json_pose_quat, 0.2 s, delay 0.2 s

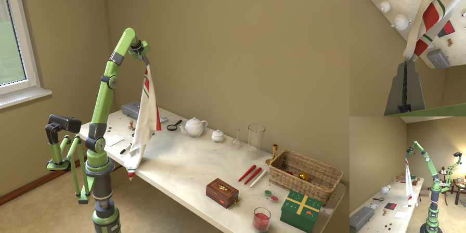R 269 360 653, 35 45 -82, -84 -24 -48, 2. Camera 363 -1301 1153, 3 89 -45, 100 -4 0
{"arm": {"position": [0.269, 0.360, 0.653], "rotation": [0.296, -0.788, 0.540, -0.018], "gripper": 0.002}}

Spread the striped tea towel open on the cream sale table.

{"arm": {"position": [0.275, 0.357, 0.652], "rotation": [0.294, -0.760, 0.580, -0.007], "gripper": 0.004}}
